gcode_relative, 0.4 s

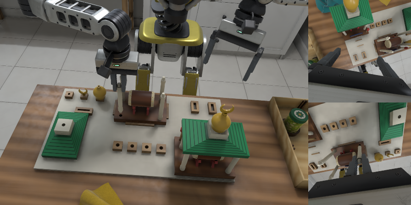R 414 -172 168, 0 0 -100, 0 -100 0, 15. L 395 129 257, 30 -17 -94, -50 -87 0, 110. Base. Camera 925 -79 701, -65 2 -76, -4 100 6

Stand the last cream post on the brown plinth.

T1 G91 G1 X0.5 Y-0.3 Z-7.5 A0.0 B0.0 C0.0 S0.0
